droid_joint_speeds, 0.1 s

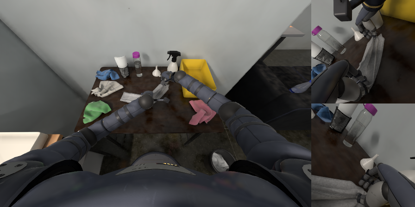R joints 51 20 -61 66 39 -39 17, 692 -63 709, 18 10 -98, 87 45 21, 19, tips 15 30 124, 21 63 125, 4 63 125, -13 64 121, -27 66 109. L joints 29 17 -57 105 -1 -85 61, 508 35 706, 7 0 -100, -100 -4 -6, 0, tips 15 -37 125, 22 -53 126, 4 -51 126, -13 -49 122, -27 -51 109. Torso joints 603. Base. Head 0 57. Camera 120 0 1301, 54 0 -84, 0 -100 0

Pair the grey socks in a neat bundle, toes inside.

[0.00, 0.00, 0.00, 0.01, -0.01, 0.00, 0.01, 0.81, 0.000, 0.000, 0.000, 0.000, 0.000, 0.000, 0.000, 0.000, 0.000, 0.000, 0.000, 0.000, 0.000, 0.000, 0.000, -0.03, 0.06, -0.04, 0.07, -0.07, 0.09, -0.01, 0.93, 0.000, -0.051, -0.001, 0.001, 0.073, -0.008, -0.002, 0.051, -0.001, 0.000, 0.029, -0.001, -0.010, 0.056, -0.001, 0.000, 0.000, 0.000, 0.00, 0.00, 0.00]
